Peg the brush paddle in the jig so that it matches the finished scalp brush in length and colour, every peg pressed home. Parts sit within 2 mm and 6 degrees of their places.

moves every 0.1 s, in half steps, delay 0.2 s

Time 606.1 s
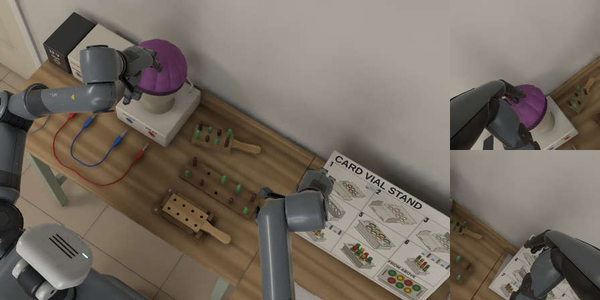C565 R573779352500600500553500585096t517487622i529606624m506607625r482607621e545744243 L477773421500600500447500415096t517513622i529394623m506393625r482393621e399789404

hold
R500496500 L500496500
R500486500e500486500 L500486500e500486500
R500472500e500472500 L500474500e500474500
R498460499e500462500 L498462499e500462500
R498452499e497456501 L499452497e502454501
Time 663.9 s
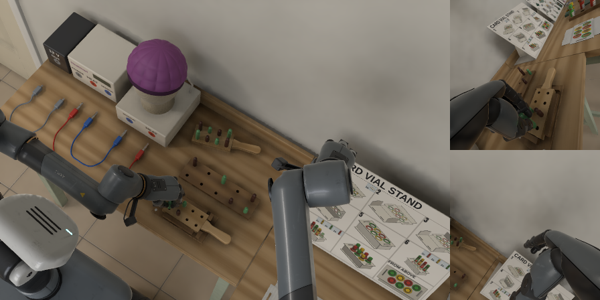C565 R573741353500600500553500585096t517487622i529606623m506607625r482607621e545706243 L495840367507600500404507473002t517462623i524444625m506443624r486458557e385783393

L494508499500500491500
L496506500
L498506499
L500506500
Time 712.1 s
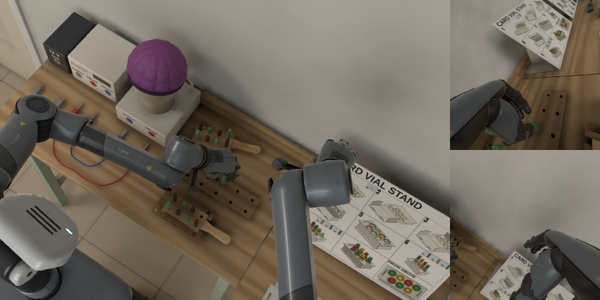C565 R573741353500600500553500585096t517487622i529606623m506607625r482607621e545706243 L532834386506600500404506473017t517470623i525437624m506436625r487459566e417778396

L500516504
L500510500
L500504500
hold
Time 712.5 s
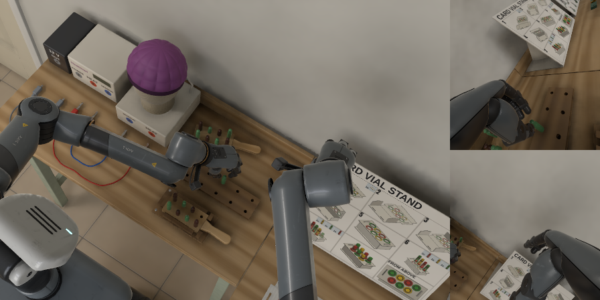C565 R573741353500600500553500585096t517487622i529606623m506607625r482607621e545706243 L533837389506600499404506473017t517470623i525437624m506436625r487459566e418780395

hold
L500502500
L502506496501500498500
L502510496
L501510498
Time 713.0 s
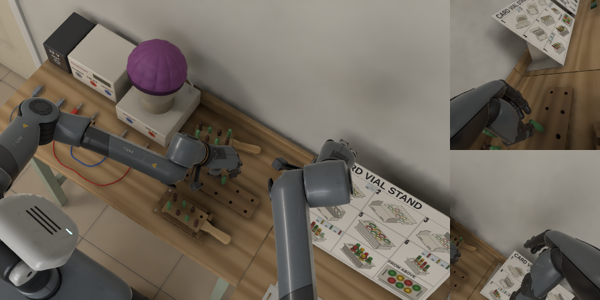C565 R573741353500600500553500585096t517487622i529606623m506607625r482607621e545706243 L534838389506600499404506473017t517470623i525437624m506436625r487459566e418780395

L500510500
L500510500
L501510498
L501510498
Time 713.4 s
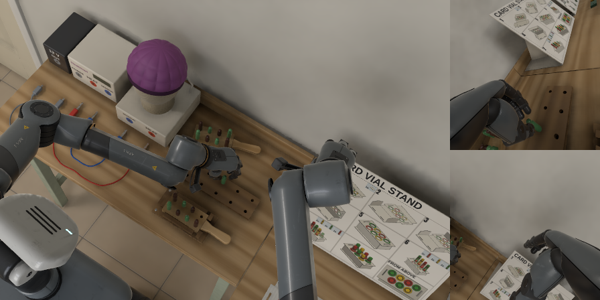C565 R573741353500600500553500585096t517487622i529606623m506607625r482607621e545706243 L534840388507600500404507473017t517470623i525437624m506436625r487459566e418781394

L500510500
L497510501
L497510501
L499510502
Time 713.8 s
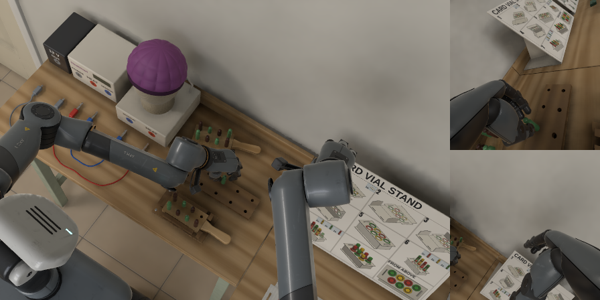C565 R573741353500600500553500585096t517487622i529606623m506607625r482607621e545706243 L534843388507600500404507473017t517470623i525437624m506436625r487459566e418783394

L500510500
L500510500
L500506500
hold
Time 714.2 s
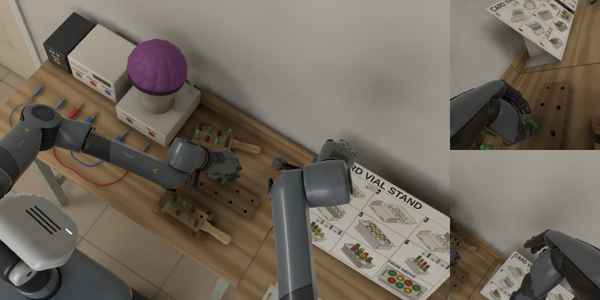C565 R573741353500600500553500585096t517487622i529606623m506607625r482607621e545706243 L534845388507600500404507473017t517470623i525437624m506436625r487459566e418784393

hold
L498500499t500496501i500503501m500506500
hold
L500500500t500496500i500505500m500506499
Lt500494500i499507500m500506500
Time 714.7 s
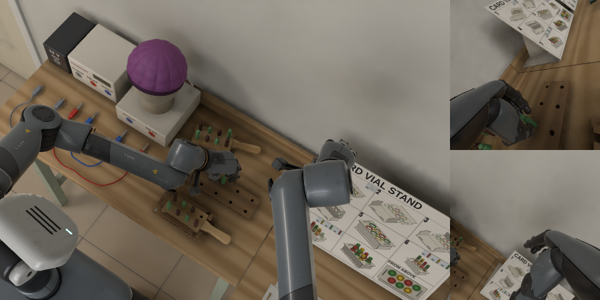C565 R573741353500600500553500585096t517487622i529606623m506607625r482607621e545706243 L534846388507600500404507473015t517469623i525437625m506437625r487459566e418784393

Lt500494500i499506500m500506500
Lt500499499i500503499m500501499
Lt501489496i500505497m500504497r500500499
Lt503479492i499509496m500508495r500500497
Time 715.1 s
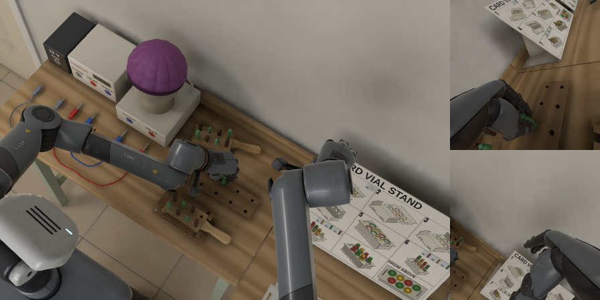C565 R573741353500600500553500585096t517487622i529606623m506607625r482607621e545706243 L534845388507600500404507473006t516465625i524443626m506444626r487459566e418784393

Lt504473489i499513495m500512494
Lt503481493i499510497m500508496r500500497
Lt502484494i499510496r500500497
Lr500500497
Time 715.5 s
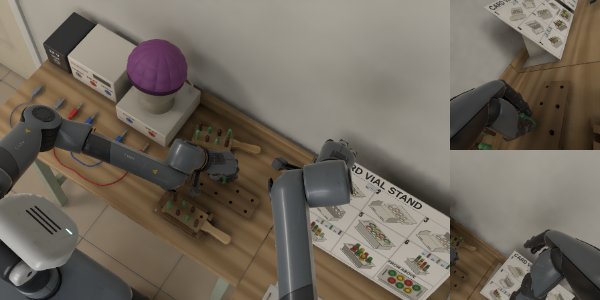C565 R573741353500600500553500585096t517487622i529606623m506607625r482607621e545706243 L534846388507600500404507473002t517463623i524443625m506445624r487459564e418784393

Lr500500497
hold
Lr500499497
hold
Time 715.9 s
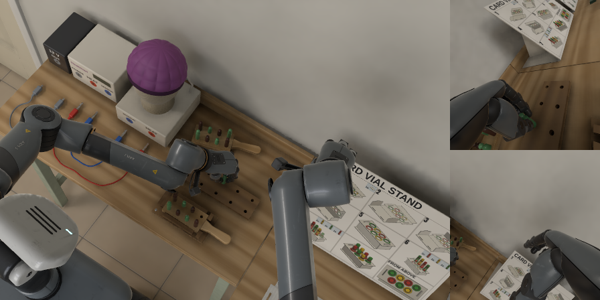C565 R573741353500600500553500585096t517487622i529606623m506607625r482607621e545706243 L534846388507600500404507473003t517463623i524443625m506445624r487459560e418784393

hold
L500488500r500499499
L500474500
L500464500e498480512
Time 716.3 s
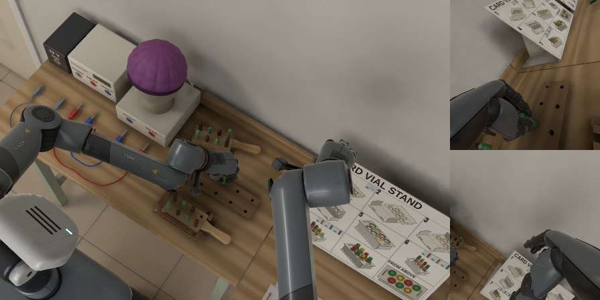C565 R573741353500600500553500585096t517487622i529606623m506607625r482607621e545706243 L534845388507600500404507473003t517463623i524443625m506445624r487458558e418784393

L496460495
L486462479
L475468459
L465482440
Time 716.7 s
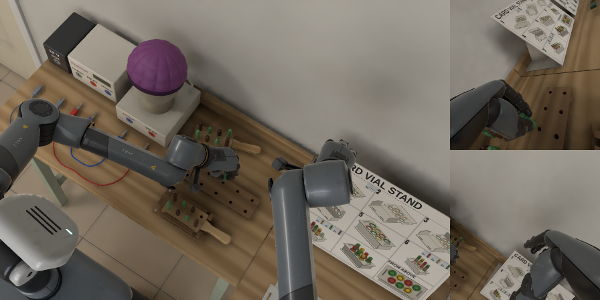C565 R573741353500600500553500585096t517487622i529606623m506607625r482607621e545706243 L533838387507600500404507473003t517463623i524443625m506445624r486458557e418781395

L460492428t502482493m500508496e477514497
L459500430t502480492i499511496m500510495
L462502436t503477490i499513495m500511494
L468506446t503476490
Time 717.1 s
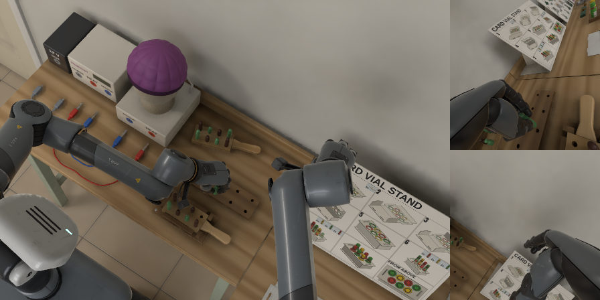C565 R573741352500600500553500585096t517487622i529606623m506607625r482607621e545706243 L526834374508600500404507473002t517463623i524443625m506445624r486458557e413782395

L476510457t503477490e492512493
L482516470500500500500t502480492i499512495m500510495r500499499
L488518480t502484494i499510496m500508496
L493520487
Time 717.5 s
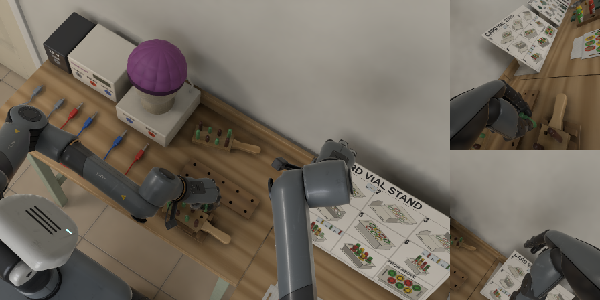C565 R573741352500600500553500585096t517487622i529606623m506607625r482607621e545706243 L520836363508600500404507473002t517462623i524443625m506445624r486458557e409786393

L497516496
L498512499
hold
hold
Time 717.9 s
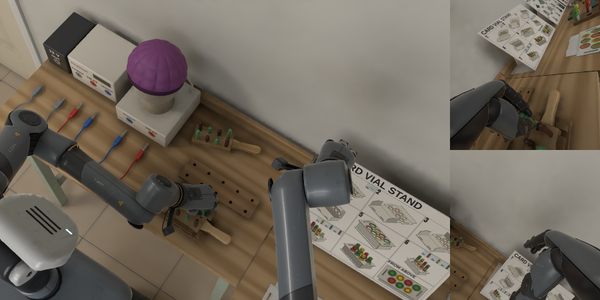C565 R573741353500600500553500585096t517487622i529606623m506607625r482607621e545706243 L518839361508600500404507473002t517462623i524443625m506445624r486457556e409789392

hold
L499500502
L498504504
L496506503
L497506501501500498500
L500506500
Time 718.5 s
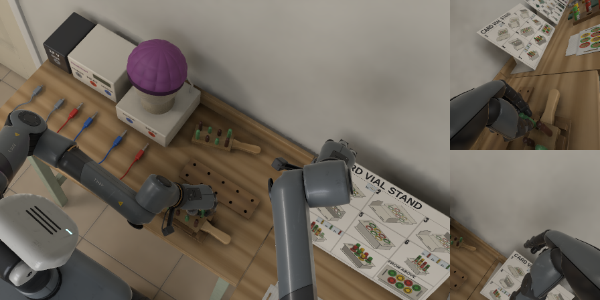C565 R573741353500600500553500585096t517487622i529606623m506607625r482607621e545706243 L518840361508600500404507473002t517462623i524443625m506445624r486457556e408789391

L500506500
L500506500
L500506500
L500506500
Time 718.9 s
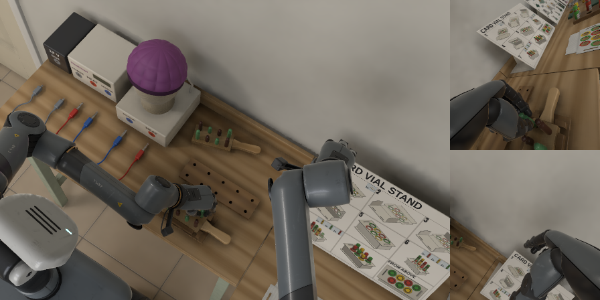C565 R573741353500600500553500585096t517487622i529606623m506607625r482607621e545706243 L518842361508600500404508473002t517462623i524443625m506445624r486457556e407790391

L498508499t501483493i499511496
L497510501t502480492i499512495m500510495
L499512502t502478491i499513495m500511495
L499514502t503477490m500511494
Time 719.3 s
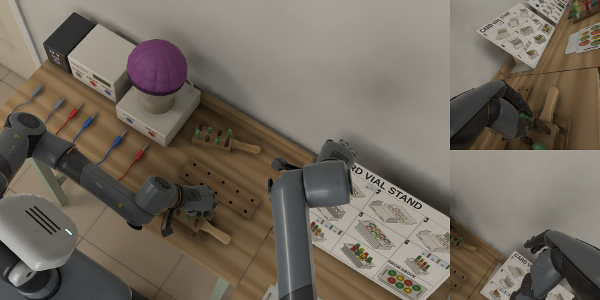C565 R573741352500600500553500585096t517487622i529606623m506607625r482607621e545706243 L518842361509600500404508473002t517462623i524443625m506445624r486457556e407790391

L498514499i499513495
L497516501
L497518501
L497520501
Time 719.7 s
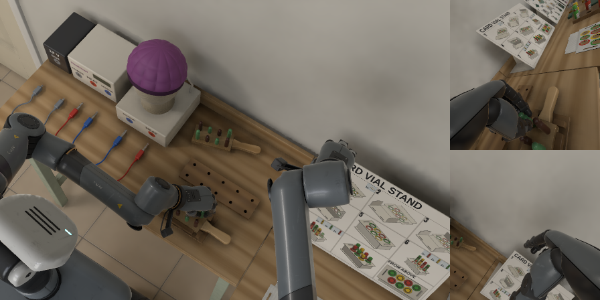C565 R573741352500600500553500585096t517487622i529606623m506607625r482607621e545706243 L518843361509600501404509473002t517462623i524443625m506445624r486457556e407791390

L497518501
L497518501
L497522501
hold
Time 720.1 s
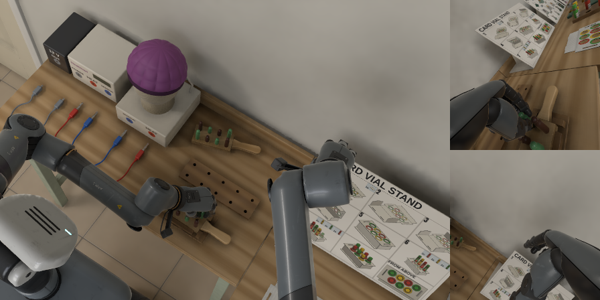C565 R573741352500600500553500585096t517487622i529606623m506607625r482607621e545706243 L518844361509600501404509473001t517462623i524443625m506445624r486457556e407791390

L502500501499500502500
L499500502
hold
hold
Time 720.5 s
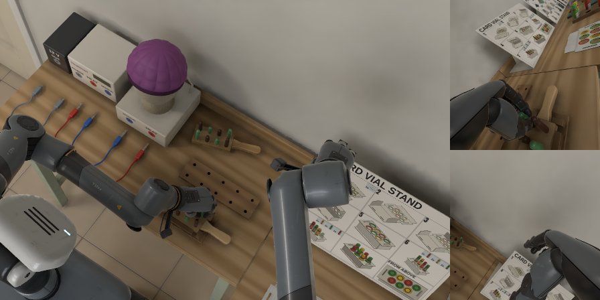C565 R573741352501600500553500585096t517487622i529606623m506607625r482607621e545706243 L518844361509600501404509473002t517462623i524443625m506444624r486457556e407791390

hold
hold
L497502501501498503500t502484494i499510497m500508497
L498500499t501495498i500503499m500502499
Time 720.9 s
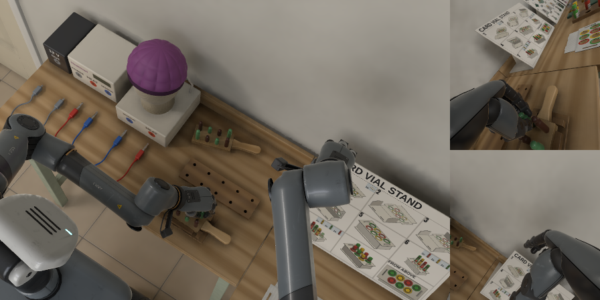C565 R573741352500600500553500585096t517487622i529606623m506607625r482607621e545706243 L518844361509600501404509473002t517462623i524443625m506444624r486457556e407791390

L498492499499500502500t500501500i500499500m500499500
L497484501t500501500
L499472502t500501500i500498500m500498500
L501466498t500502500i500498500m500498500
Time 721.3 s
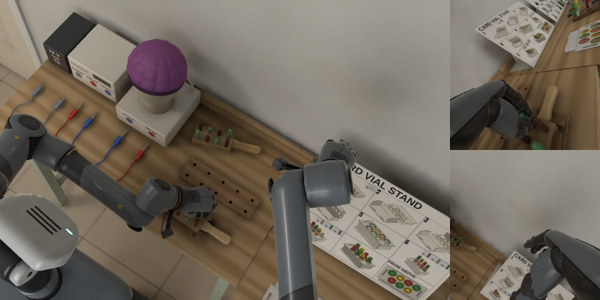C565 R573741352500600500553500585096t517487622i529606623m506607625r482607621e545706243 L518843361508600500404508472004t517463623i524442625m506443624r486457556e407791390

L503462499t500502499i500497499m500496499
L502462501t500502500r500500501
L500464500t500502500i500498500m500498500r500501504
L500470500t500502501m500499501r500503506
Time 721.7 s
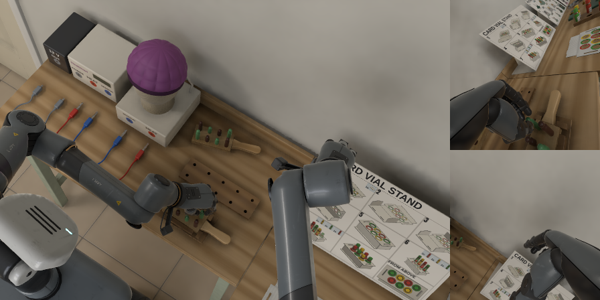C565 R573741353500600500553500585096t517487622i529606623m506607625r482607621e545706243 L518837361508600500404508472009t517466623i525439625m506441624r486457556e408789392

L500482500m500499501r500502507
Lr500501506
L500500500
hold
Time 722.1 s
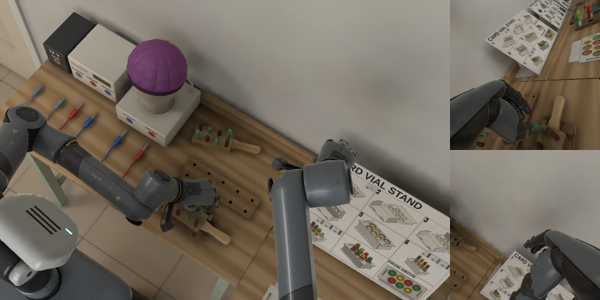C565 R573741353500600500553500585096t517487622i529606623m506607625r482607621e545706243 L518831361508600500404508472014t516468623i525437625m506438624r487459562e408786393

L499500502t500503500i500498500m500497500r500501501
L493496505t500509500i501492500m500492500e494490506
L484490512t500514500i501487500m500487500
L473482524501500503500t500517500i502484500m500484500
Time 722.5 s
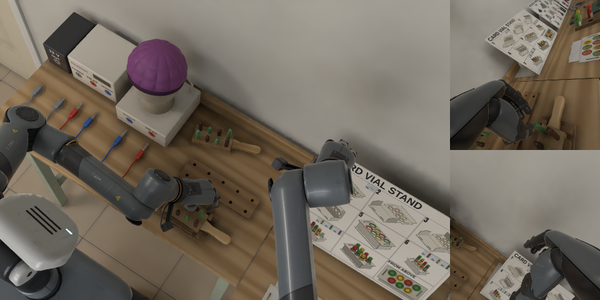C565 R573741353500600500553500585096t517487622i529606623m506607625r482607621e545706243 L517830362508600500404507472017t516470624i525436625m506436625r487460566e408786393

L463476534500500504500t500517500i502483500m500483500
L455468544500500504500t500518500i502483500m500482500
L448464549500500504500t500518500i502483500m500482500
L444460554500500504500t500518499i501486500m500482500
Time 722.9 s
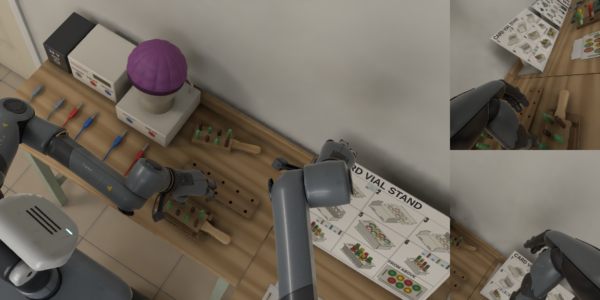C565 R573741352500600500553500585096t517487622i529606623m506607625r482607621e546706243 L511826367506600500404506473057t516490624i527416625m506416625r487460566e402782396

L442460553499500506500t501514498i501489499m500485500e434442512
L443462551499500506500
L445464550500500504500i501495499
L452466547500500504500
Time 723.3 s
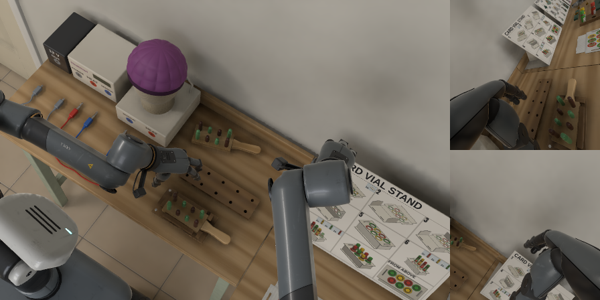C565 R573741353500600500553500585096t517487622i529606623m506607625r482607621e546706242 L498818378503600500404502473096t517511623i529398625m506395625r487460566e388772398

L460470540500500504500
L471478528
L481486517501498503500
L491494509
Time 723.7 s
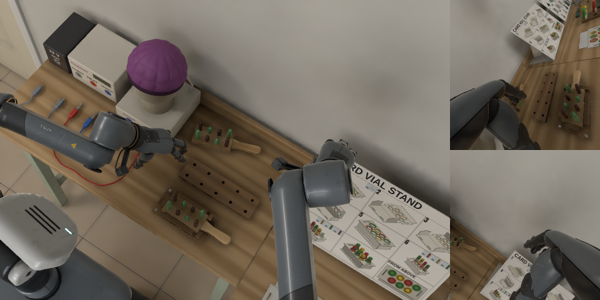C565 R573741353500600500553500585096t517487622i529606623m506607625r482607621e546705242 L488811387500600500404500473096t517512622i529396624m506393625r487460566e376761398

L498498504499500502500
hold
hold
hold
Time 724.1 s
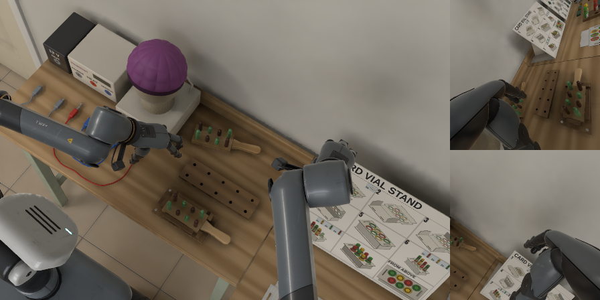C565 R573741352500600500553500585096t517487622i529606623m506607625r482607621e546705242 L486809389499600500404499472096t517512622i529396624m506393625r487460566e374758397

hold
hold
hold
hold
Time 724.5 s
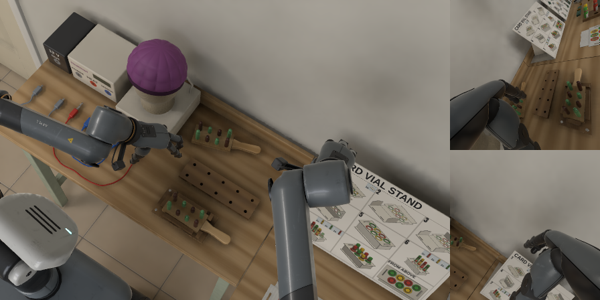C565 R573741353500600500553500585096t517487622i529606623m506607625r482607621e546705242 L486809389499600500404499472096t517512622i529396624m506393625r487460566e374758397

hold
hold
hold
hold
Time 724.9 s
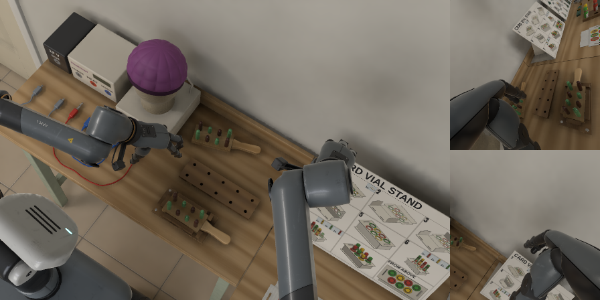C565 R573741353500600500553500585096t517487622i529606623m506607625r482607621e546705242 L486809389499600500404499472096t517512622i529396624m506393625r487460566e374758397

done
